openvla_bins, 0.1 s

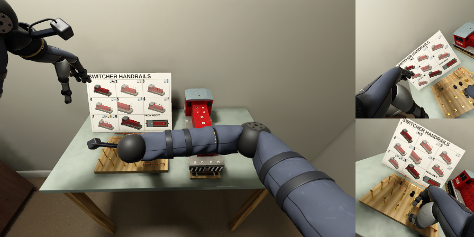R -174 142 579, -22 72 66, -2 -68 74, 10, tips 15 29 124, 15 65 125, 6 44 74, -10 40 66, -22 39 60. L -298 -91 448, 0 76 65, 2 65 -76, 96, tips 15 12 123, 21 -106 124, 4 -106 125, -13 -107 122, -28 -104 102. Base. Camera 1377, 0 -76 -65

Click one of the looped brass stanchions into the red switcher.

128 129 129 130 130 126 30 128 128 128 128 128 128 128 128 128 128 128 128 128 128 128 128 128 128 128 128 128 255 128 128 128 128 128 128 128 128 128 128 128 128 128 128 128 128 128 128
